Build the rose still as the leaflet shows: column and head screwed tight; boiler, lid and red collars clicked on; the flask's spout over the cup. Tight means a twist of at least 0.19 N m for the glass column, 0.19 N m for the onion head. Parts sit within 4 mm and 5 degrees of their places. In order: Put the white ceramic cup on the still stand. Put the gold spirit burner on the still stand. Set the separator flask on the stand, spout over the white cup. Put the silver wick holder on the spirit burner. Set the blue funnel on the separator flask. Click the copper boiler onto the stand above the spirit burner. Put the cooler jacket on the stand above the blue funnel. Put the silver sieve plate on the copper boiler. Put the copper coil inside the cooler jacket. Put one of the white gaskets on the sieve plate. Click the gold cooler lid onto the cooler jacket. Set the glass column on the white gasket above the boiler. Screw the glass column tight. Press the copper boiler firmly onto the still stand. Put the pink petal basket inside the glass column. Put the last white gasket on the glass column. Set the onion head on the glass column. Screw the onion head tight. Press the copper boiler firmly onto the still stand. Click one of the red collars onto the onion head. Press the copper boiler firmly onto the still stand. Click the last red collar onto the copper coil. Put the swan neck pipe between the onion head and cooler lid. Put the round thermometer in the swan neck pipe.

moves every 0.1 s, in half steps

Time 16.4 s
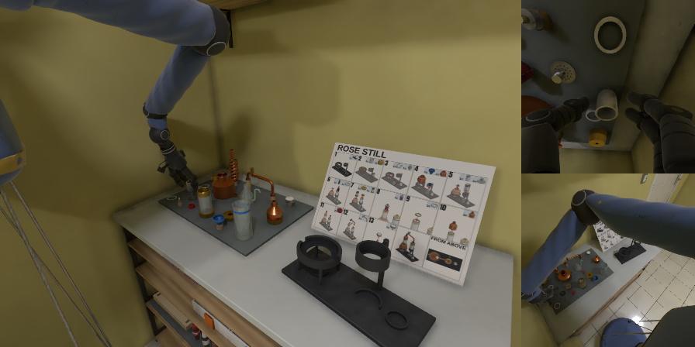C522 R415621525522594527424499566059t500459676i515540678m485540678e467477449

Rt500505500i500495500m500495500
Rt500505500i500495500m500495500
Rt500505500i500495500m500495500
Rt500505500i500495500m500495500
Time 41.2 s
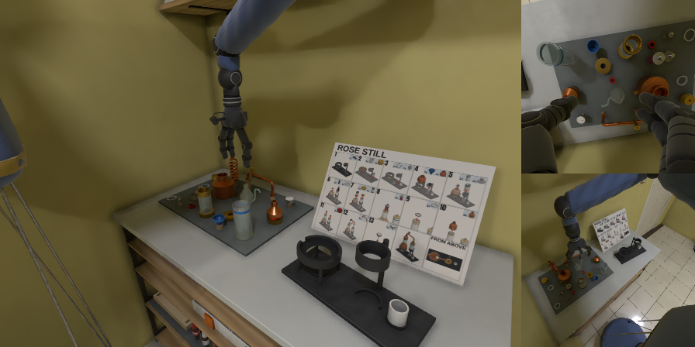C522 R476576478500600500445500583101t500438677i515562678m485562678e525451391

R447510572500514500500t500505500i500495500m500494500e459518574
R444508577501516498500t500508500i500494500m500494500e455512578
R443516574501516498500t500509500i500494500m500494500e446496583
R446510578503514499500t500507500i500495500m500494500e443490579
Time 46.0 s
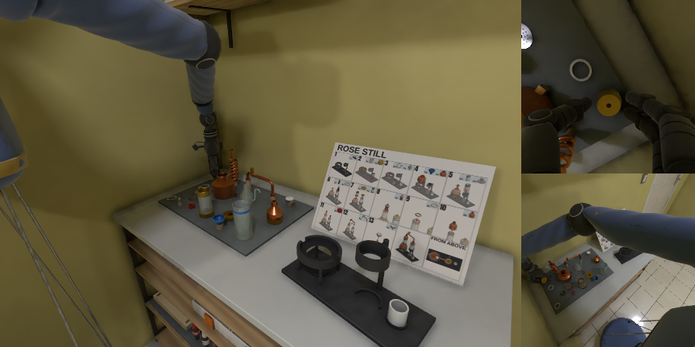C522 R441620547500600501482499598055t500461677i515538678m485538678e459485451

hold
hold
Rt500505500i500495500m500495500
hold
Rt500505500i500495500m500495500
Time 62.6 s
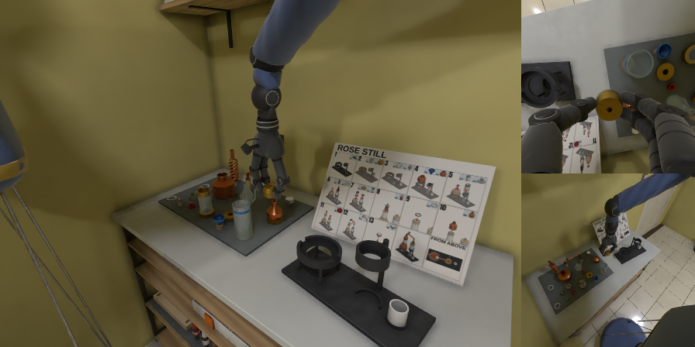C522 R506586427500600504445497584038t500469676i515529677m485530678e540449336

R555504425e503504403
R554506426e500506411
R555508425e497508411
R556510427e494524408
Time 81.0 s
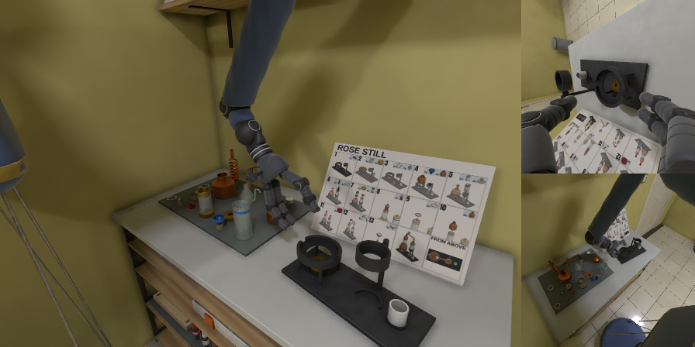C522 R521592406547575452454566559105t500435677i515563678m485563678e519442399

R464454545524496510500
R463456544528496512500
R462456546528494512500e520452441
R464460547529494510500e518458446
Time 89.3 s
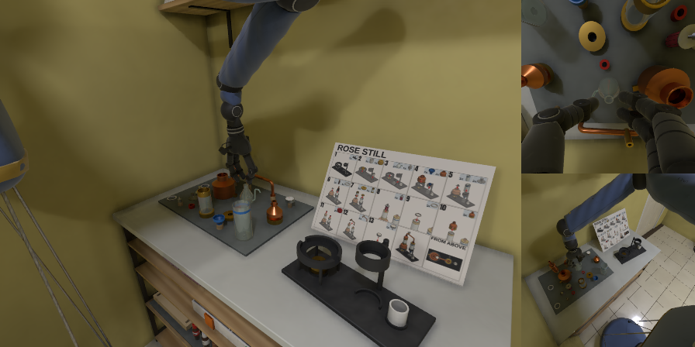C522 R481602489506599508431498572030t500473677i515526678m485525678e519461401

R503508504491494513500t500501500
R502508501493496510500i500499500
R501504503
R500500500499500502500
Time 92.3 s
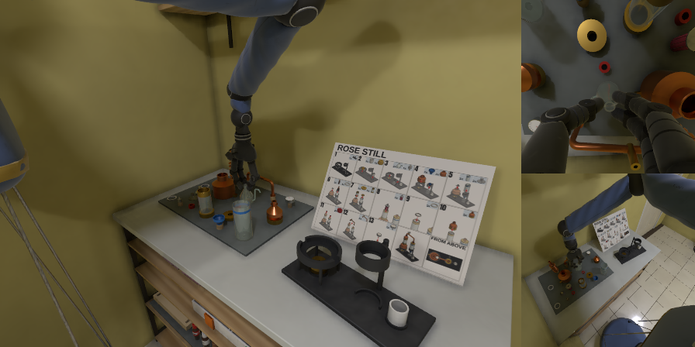C522 R481609490498600503429496570010t500482677i515515678m485515679e518467402

Rt500499500i500494500m500499499
Rt500499500i500494500
hold
Rt500507497i500498498m500495498
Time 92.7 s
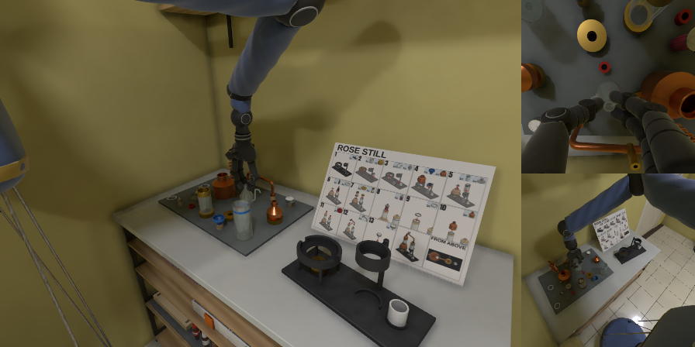C522 R481609490498600503429496570008t500481677i515510679m485514678e518467402

Rt500512496i500496497m500492498
Rt500509497i500498498m500494499
Rt500508497i500495497m500494498
Rt500509497i500493497m500492497
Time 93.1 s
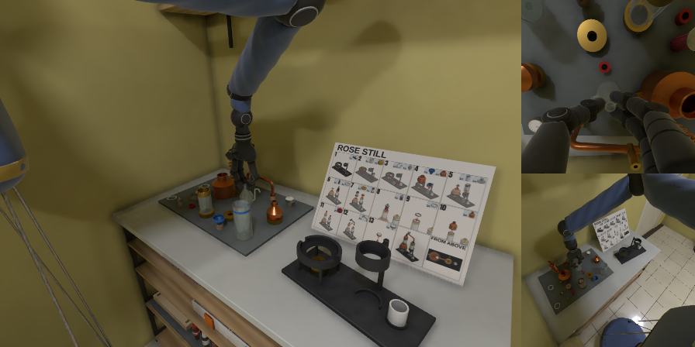C522 R481609490498600503429496570006t500484676i515511678m485513678e518467402

Ri500492497
hold
Rm500492497
Rt500510496
Rm500491497
R498494499i500492497
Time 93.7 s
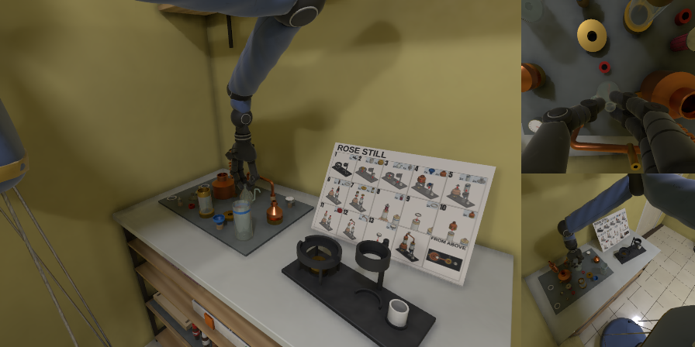C522 R481609490498600503429496570005t500485676i515511678m485513678e518467402

R498490499t500511496
R498486499
R498484499t500511495i500492496m500491496
R497480501t500511495i500491496m500490496e499486502
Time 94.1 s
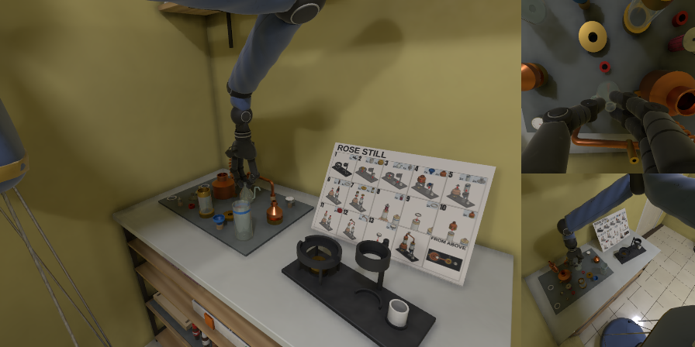C522 R482607490498600503429496570004t500485676i515511678m485513678e519466401

R496476500t500512495
R496476500t500513495i500490496m500489496
R498482499
R498486499
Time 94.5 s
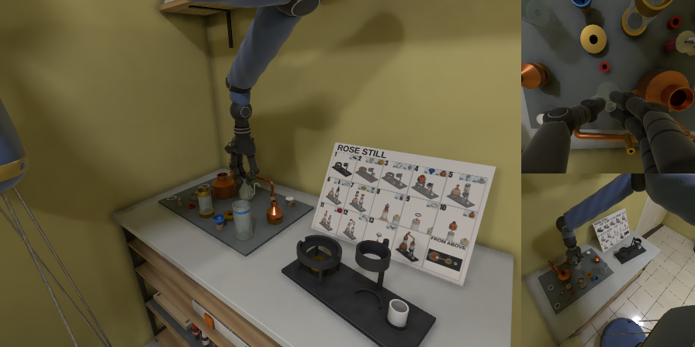C522 R481603490498600503429496570004t500485676i515511678m485513678e519463401

R498490499
hold
hold
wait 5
R495486497
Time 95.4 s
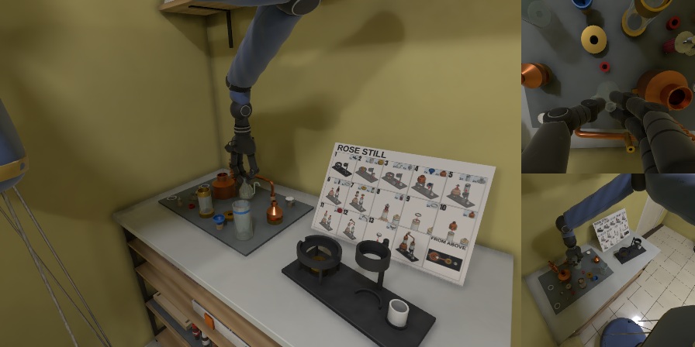C522 R481602490498600503429496570004t500485676i515511678m485513678e519462401

R494476495
R494464490
R493456488
R495444484
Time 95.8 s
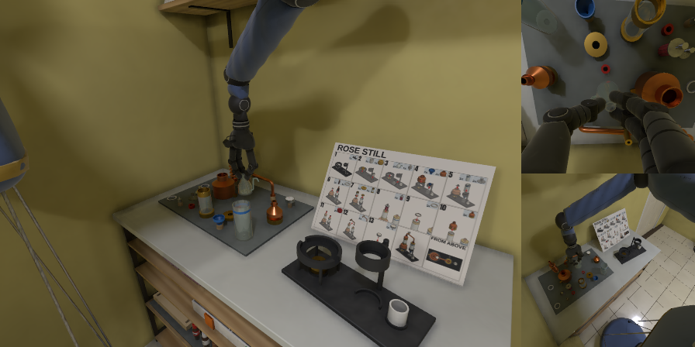C522 R481596488498600504429496570004t500485676i515511678m485513678e521458398

R495438479e509460482
R499442470497502501500
R503448459497504501500
R511456445498506499500
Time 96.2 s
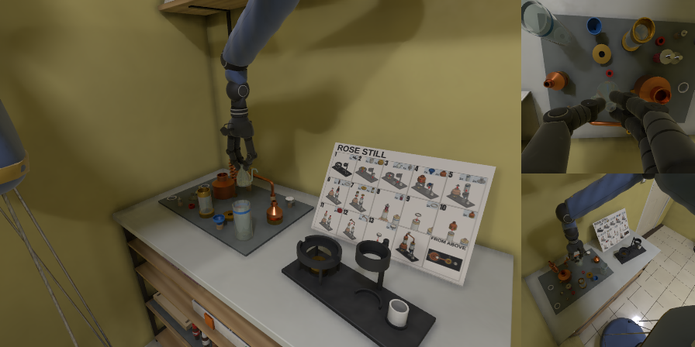C522 R481584482498600503430496571004t500485676i515511678m485513678e524450392

R517468435498508499500
R524480425498510499500e527488435
R528488416498512499500e530490426
R528490411498512499500e531496419
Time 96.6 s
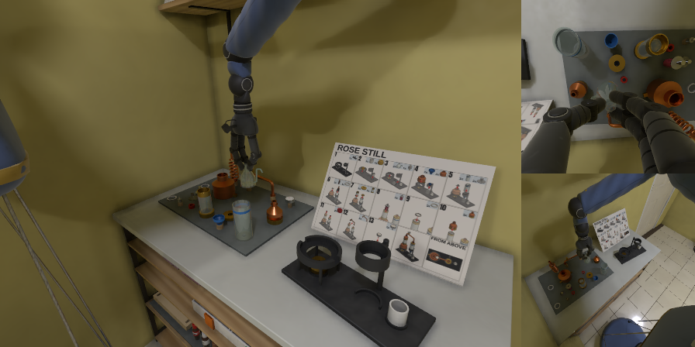C522 R486580466499600503435497576004t500485676i515511678m485513678e530447377

R527492409498512499500e527500418
R528494407496512500500e525498414
R529492405497512501500e524500407
R532490409498510499500e524500402
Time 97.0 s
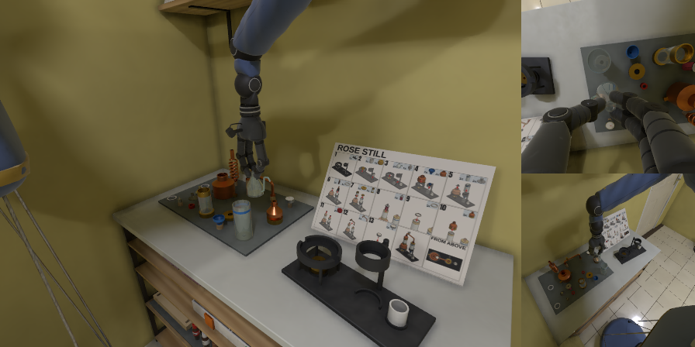C522 R493578446500600502442498582004t500485676i515511678m485513678e536446358

R532494409501508498500e517502402
R532502409500508500500e514508395
R534500410500506500500e511508392
R534500410500506500500e507508392
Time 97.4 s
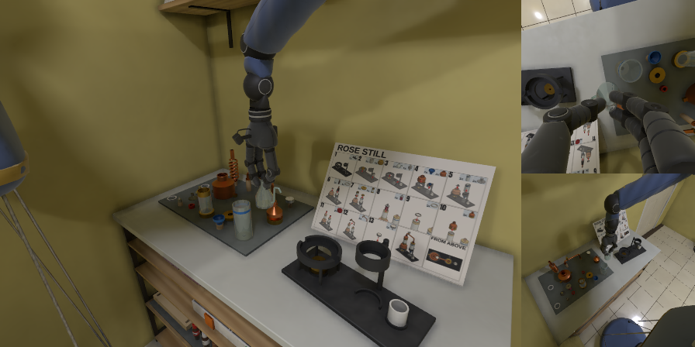C522 R501579426500600503447498585004t500485676i515511678m485513678e539446335

R533502411502506501500e501508394
R535502410502506501500
R535500410500506500500
R534502410500508500500
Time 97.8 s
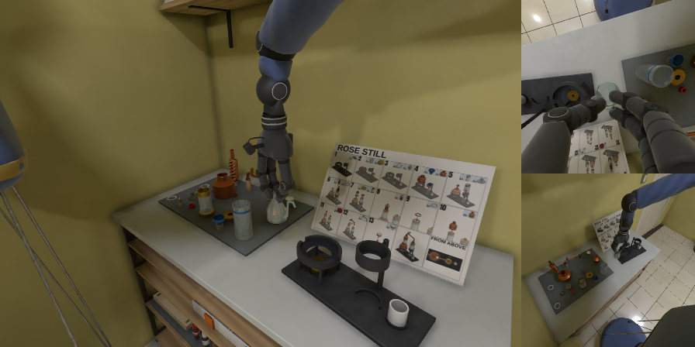C522 R508579407500600504451496587004t500485676i515511678m485513678e539448311

R538498409501508498500
R538496409501506498500e476510381
R535498410502506501500e470510380
R535500412502506501500e465518387
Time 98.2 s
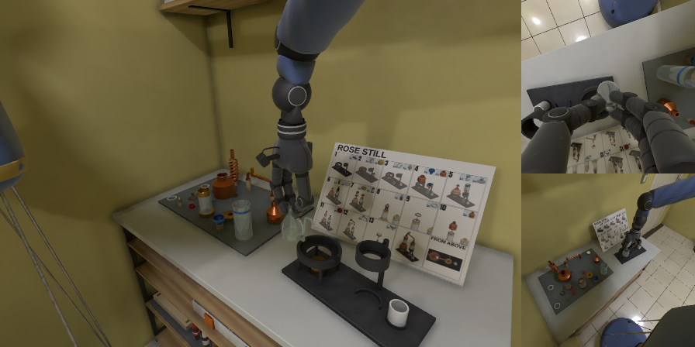C522 R517580388500600506456494589004t500485676i515511678m485513678e534451286

R535502415501506498500e463520395
R536508422501506498500e463524408
R536516431e467524419
R538526436500502500500e468530433
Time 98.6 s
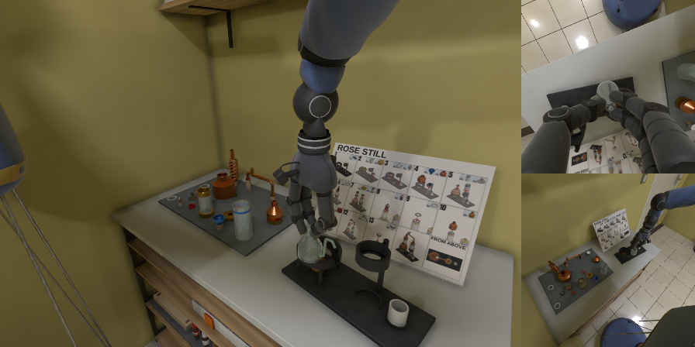C522 R525582371500600507459493591004t500485676i515510678m485513678e526456266

R539526443
R540532451
R536534458
R533536465
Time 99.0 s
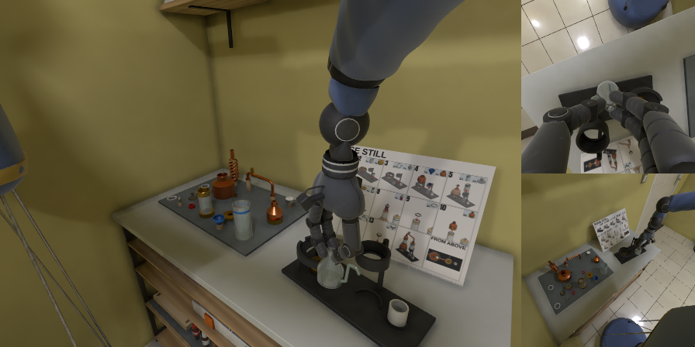C522 R534590360500600507459493591004t500485676i515510678m485513678e521459257

R529536474
R524536483
R520534492t500512495m500488495
R513530500
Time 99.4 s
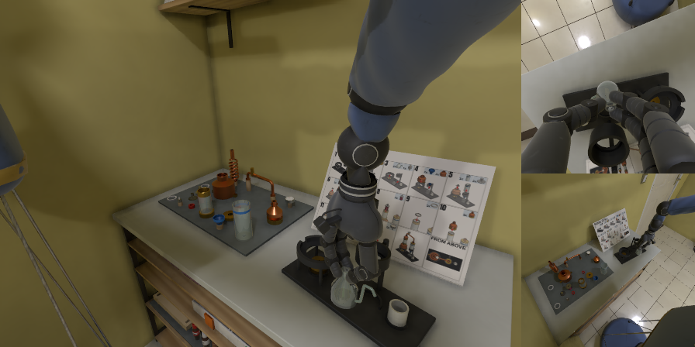C522 R540598356500600507459493591004t500485676i515510678m485513678e521461257

R511528505
R507524508
R506520510
R503514508
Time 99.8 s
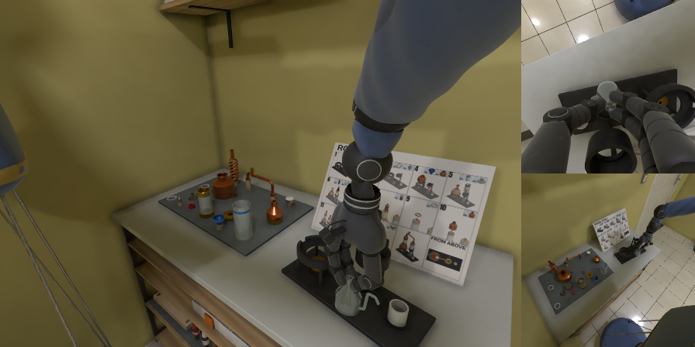C522 R543604358500600507459493591004t500485676i515510678m485513678e524462261

R503508504
R500502500
R498498499
hold
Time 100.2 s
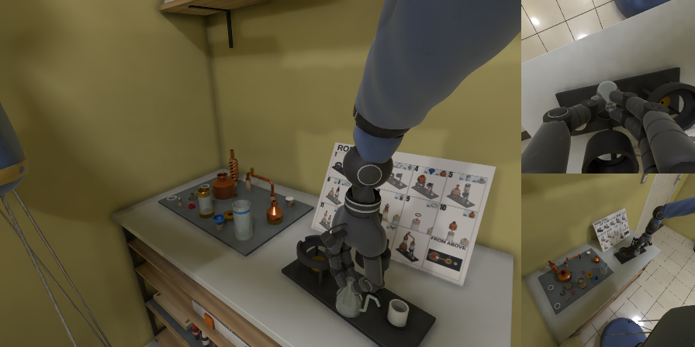C522 R543606358500600507459493591004t500485676i515510678m485513678e524462262

hold
hold
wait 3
R497500501
R497502501
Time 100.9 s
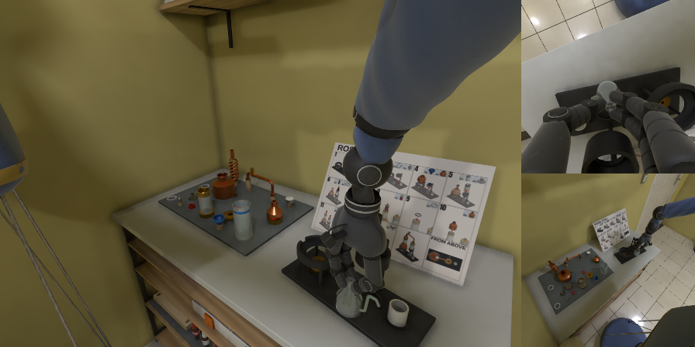C522 R543607358500600507459493591004t500485676i515510678m485513678e524462262

R497502501
R496502500
hold
R496500498
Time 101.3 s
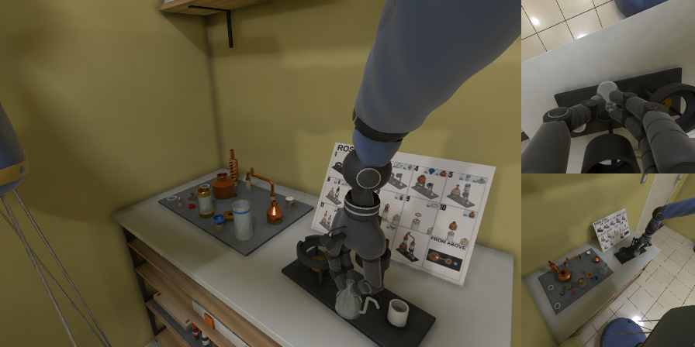C522 R543607358500600507459493591004t500485676i515510678m485513678e525463263

R497502501
R497502501
R497502501
R496502500
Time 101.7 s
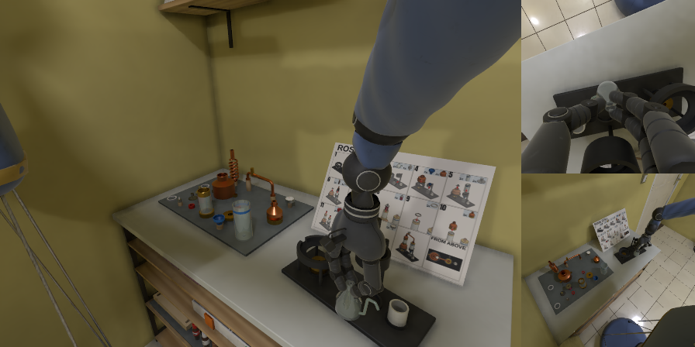C522 R543609358500600507459493591004t500485676i515510678m485513678e525463263

R496502498
R498496499
hold
hold
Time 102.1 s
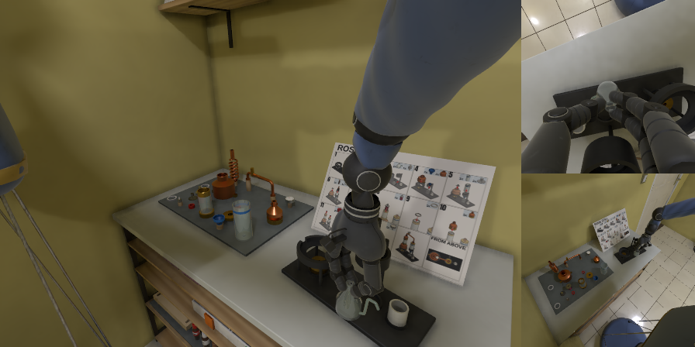C522 R543609358500600507459493591004t500485676i515510678m485513678e525463263

hold
R496496500
hold
Rt500507497i500494498m500493497
Rt500501500i500499500m500499500
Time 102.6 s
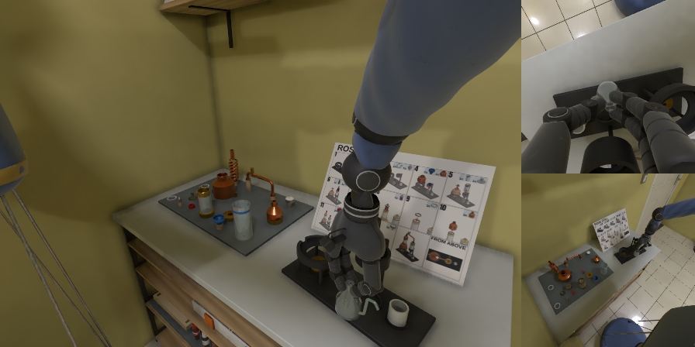C522 R543609358500600507459493591004t500485676i515511678m485513678e525463263

Rt500499500i500501500m500501500
Rt500498500i500503500m500502500
Rt500497499i500504499m500503499
Rt500494500i500508500m500506500
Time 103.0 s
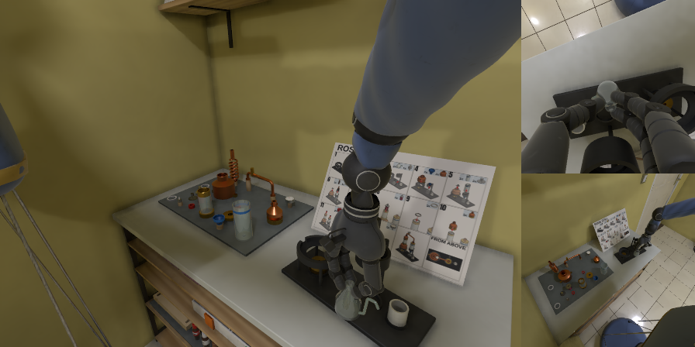C522 R543609358500600507459493591010t500482676i515514678m485516678e525463263

Rt500489500i500515500m500513500
Rt500492500i500515500m500513500
Ri500508500m500507500
Ri500502500m500501500
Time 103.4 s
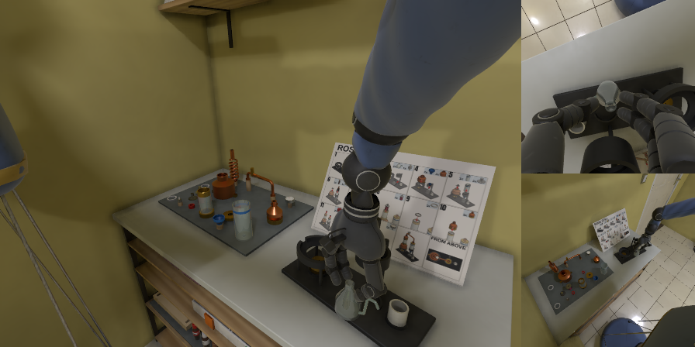C522 R543609358500600507459493591031t500473676i515527678m485527678e525463263

Ri500498500m500498500
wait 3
R496496500
R494494499
R492492498e495510493
R488492496e494512490
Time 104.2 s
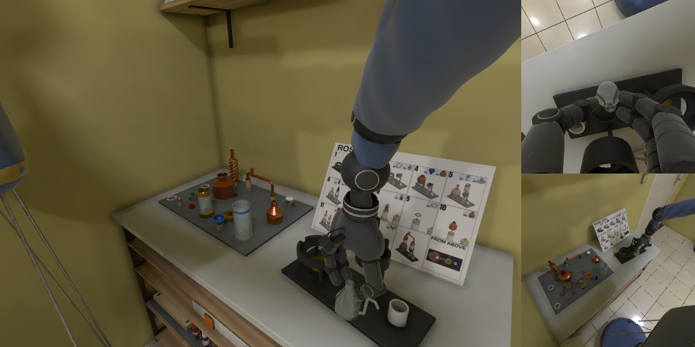C522 R542608358500600507459493591030t500473676i515526678m485526678e524464263

R485492495
R483490494
R479492492
R477496493499498497500
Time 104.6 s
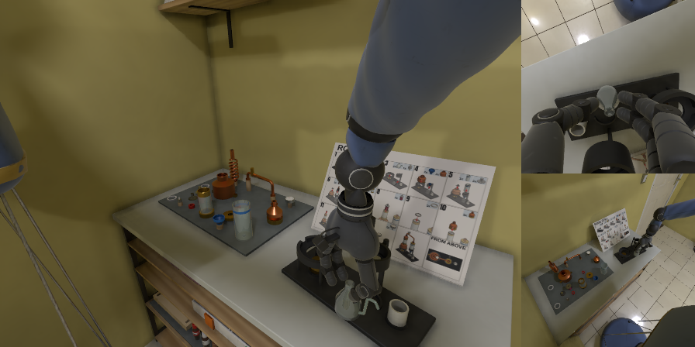C522 R539607357500600507459493591030t500473676i515526678m485526678e523464260

R476502490500496496500
R475506488500494491500
R473510487501492489500t500503499i500498499m500497499
R474512489503490486500t500501500i500499500m500498500
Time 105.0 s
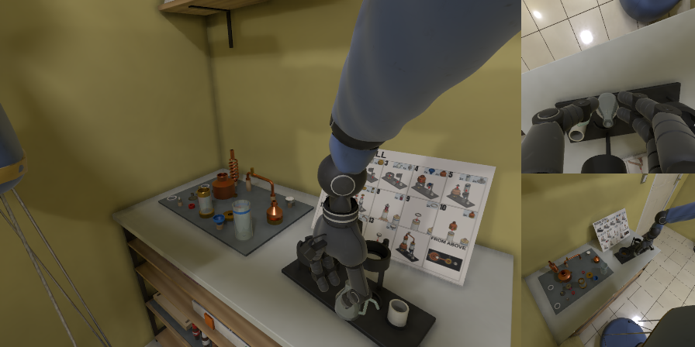C522 R535609355506600507455496589029t500474676i515525678m485525678e521465257

R478516491504486484500t500503499i500498499m500497499
R480520495507484481500t500500501i500499501m500499501
R484522496510484480500t500502500i500499500m500498500
R489522499512486479500t500500501i500499501m500500501
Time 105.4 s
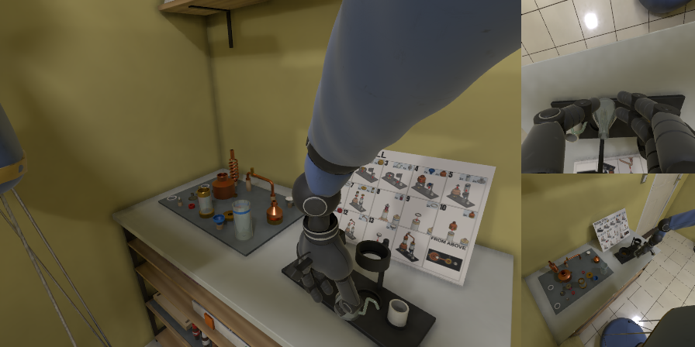C522 R531613354517598513445499584026t500475676i515524678m485523678e519466253

R493522501514488480500t500503499i500498499m500497499
R496522503513488482500t500500501i500499500m500501500
R501518503512490486500m500501500
R502516501510492489500t500499501
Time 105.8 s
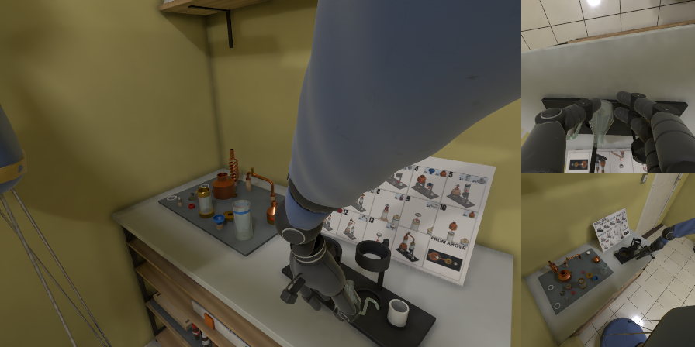C522 R531619354528594522438500579024t500476677i515523677m485523678e516467249

R504512502506494492500
R504508502
R503504504
R501502503
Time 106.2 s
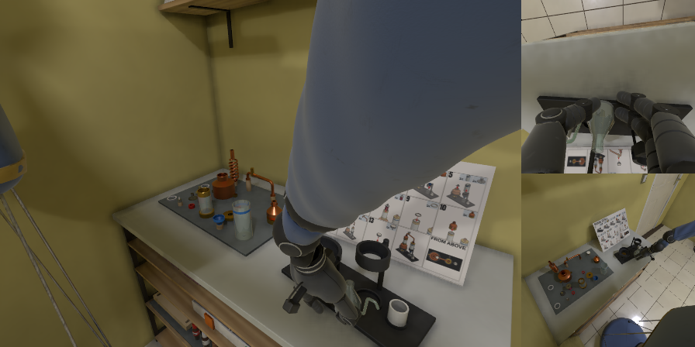C522 R533621355530592525436500577025t500476677i515523678m485523678e516468249

hold
R498498499
R498498499
hold
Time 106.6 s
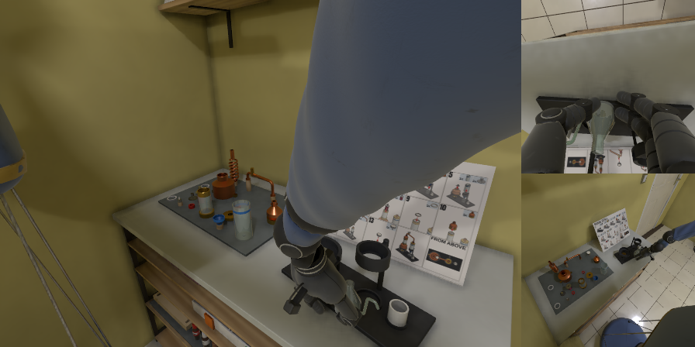C522 R533622355530592525436500577025t500476677i515523678m485523678e516468249

hold
R501496503
R505496503
R507496504
R507496504500498500500
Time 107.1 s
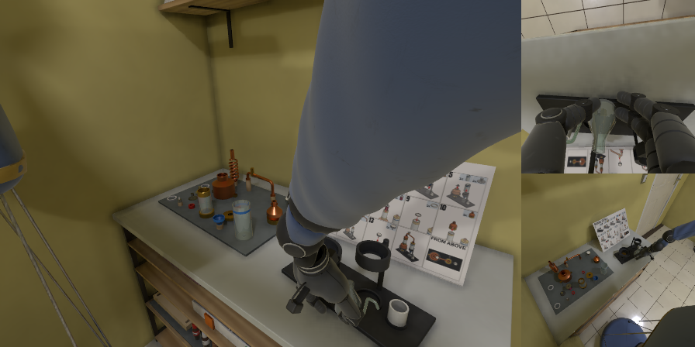C522 R534622355530592525436500577025t500476677i515523678m485523678e517468250

R507496504
R508496502500496500500
R510496503
R510496503501496498500
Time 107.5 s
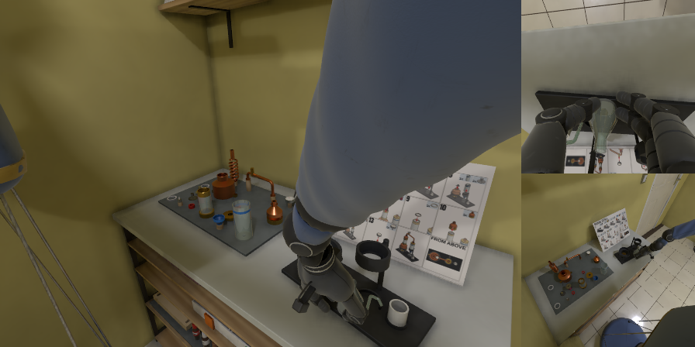C522 R536621356529592526435499576025t500476677i515523678m485523678e517468250

R507498504
R508498502500496500500
R510496503m500499500
R511496501500496500500
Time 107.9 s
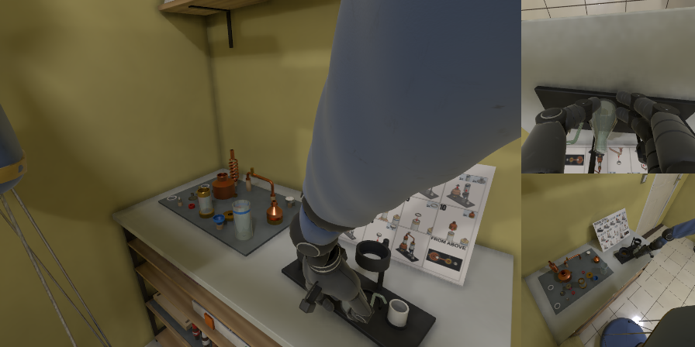C522 R539621356529592527433499574025t500476677i515523678m485524678e517468250

R509496500
R509496500500496500500
R509496500
R508498502500496500500
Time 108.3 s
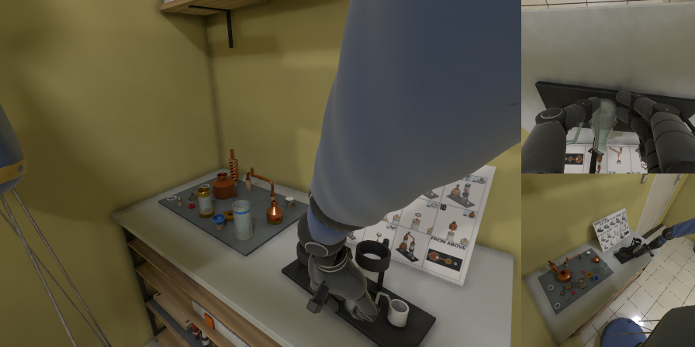C522 R541621357528592528431499572025t500476677i515523678m485523678e517468250

R507498504
R507496504501496498500
R508496502501496498500
R508496502500496500500
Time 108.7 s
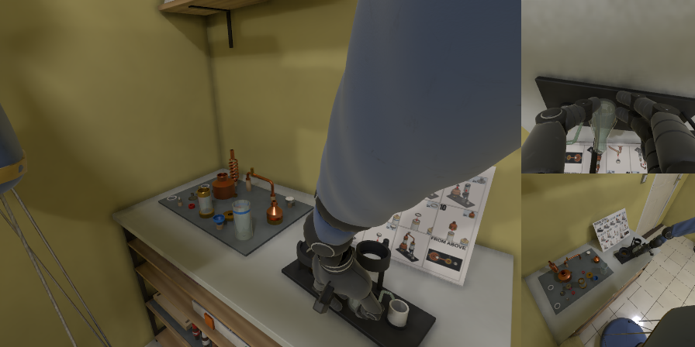C522 R543622357527592529429499570025t500476677i515523678m485523678e517468250

R507496504500496500500
R506496505500496500500
R506496505500496500500
R506496505500496500500
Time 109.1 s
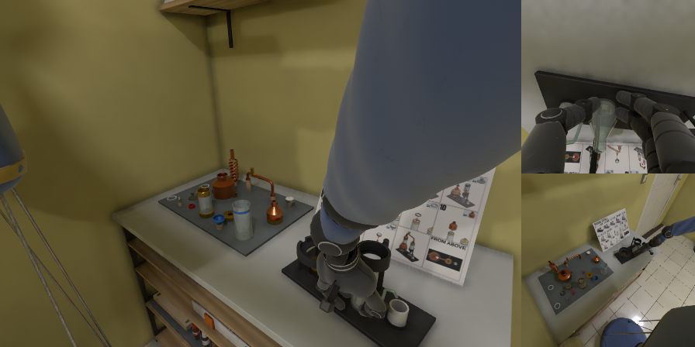C522 R545621358526592530427499568024t500476677i515523678m485523678e517468251

R504498504500496500500
R504498504
hold
R503496504
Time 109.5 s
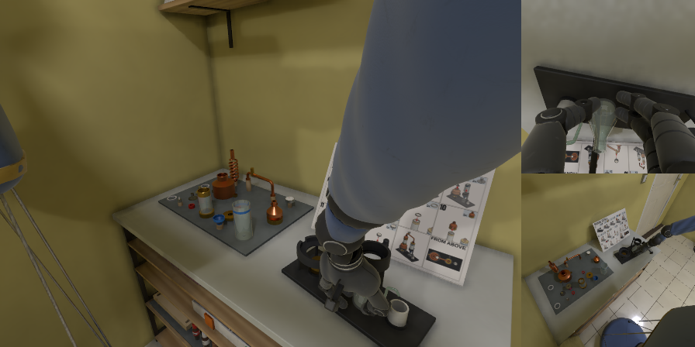C522 R547622359526592530425499567025t500476677i515523678m485523678e517468251

Rt500500499
R503496504
hold
R501496503
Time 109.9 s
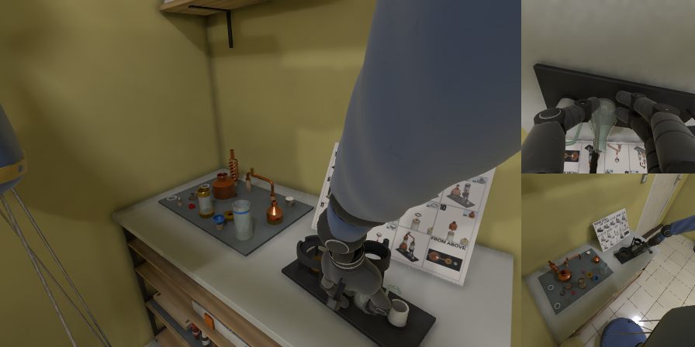C522 R547621359526592530426499567025t500475676i515523678m485523678e518468252

R503496504
hold
hold
hold
Rt500502500
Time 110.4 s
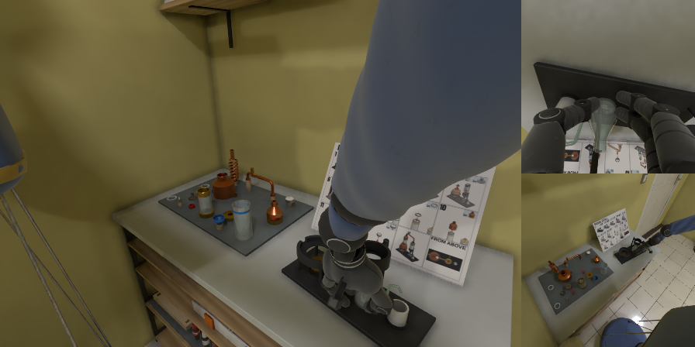C522 R548621360526592530426499567026t500475676i515523678m485523678e518468252

R495496497
R491496496
R488494492
R488494492
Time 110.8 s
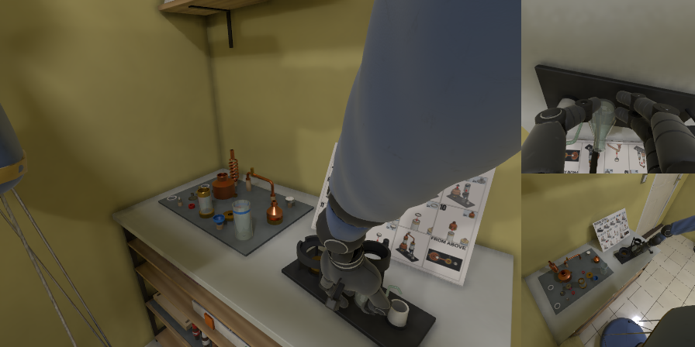C522 R547621359526592530425499567024t500476676i515523678m485523678e517468251

R488494492t500499500
R487494494
R491494496
R495496497
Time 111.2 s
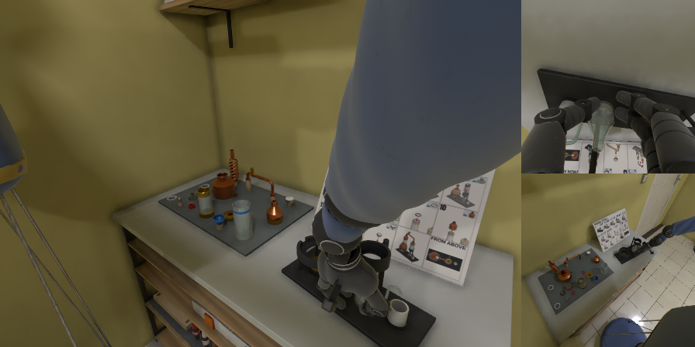C522 R545620358526592530425499567025t500475676i515523678m485523678e516467249

hold
hold
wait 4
R499496497501494498500t500499500i500502500m500502500
R504498496504486497500
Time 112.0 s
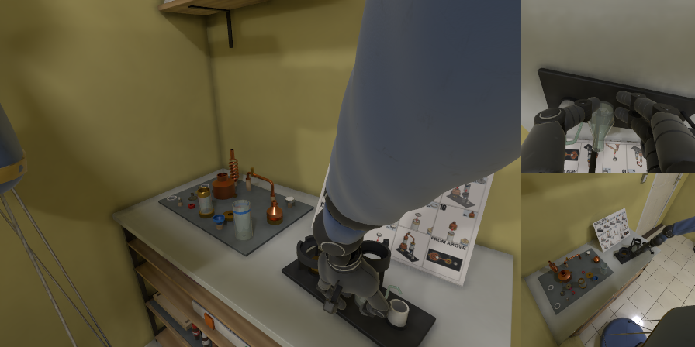C522 R545620357525592531423499564026t500475676i515524678m485523678e516467249

R509498495504480496500t500498500m500502500
R509498495506478496500t500498500i500502500m500502500
R509498495506478496500t500498500m500502500
R510498494506478496500
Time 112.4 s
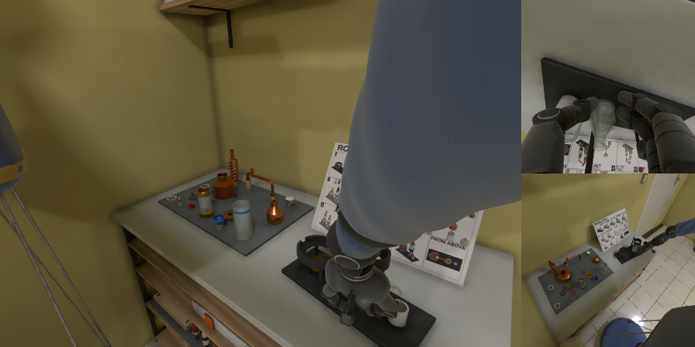C522 R548621356522590538414499551030t500473677i515526678m485526678e514467246

R507498499504484497500
R505498503503490499500
R504498506501496498500
R504498506
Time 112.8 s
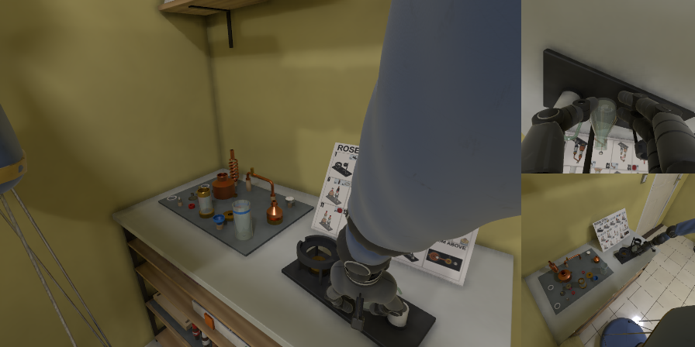C522 R549621357520589541411499546031t500472677i515526678m485526678e514467245

R502496505
R502496505
hold
R501498503
